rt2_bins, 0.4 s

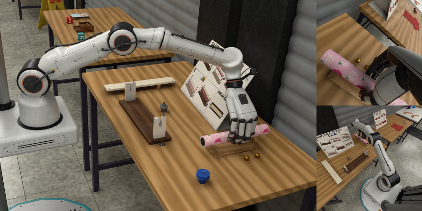R 760 -337 76, -2 19 -98, 4 -98 -19, 37, tips 22 35 176, 29 94 178, 5 94 178, -18 94 173, -39 92 155. Base. Camera -97 -1379 879, 38 79 -47, 91 -41 5

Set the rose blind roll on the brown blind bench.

0 85 132 139 140 134 178 212 128 128 128 128 128 128 128 128 128 128 128 128 128 128 128 128 128 128
